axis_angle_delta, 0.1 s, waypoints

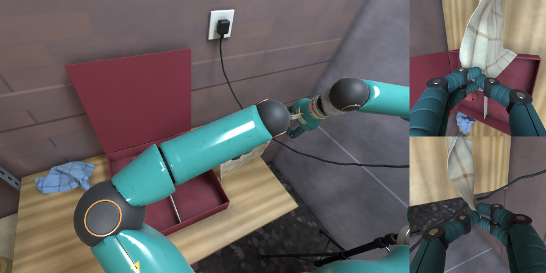R 532 -158 994, 46 2 -89, 89 3 46, 0, tips 0 -6 143, 12 7 146, -12 6 146. L 526 51 992, 46 -2 -89, -89 4 -46, 0, tips 0 4 143, 12 -3 145, -12 -5 145. Base. Camera 232 289 1447, 57 -32 -75, -40 -91 8

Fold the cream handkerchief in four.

right position: -1.9 -1.1 2.2; rotation: -0.01 -1.00 0.02 4.4; thumb: 0.0 0.6 -0.3; index: 0.0 -0.6 -0.3; middle: 0.0 -0.4 -0.2
left position: -2.0 -0.5 2.3; rotation: -0.01 -0.76 0.65 5.6; gripper: 0.0; thumb: 0.0 -0.6 -0.3; index: 0.0 0.3 -0.1; middle: 0.0 0.5 -0.2
base: 0.0 0.0 0.0
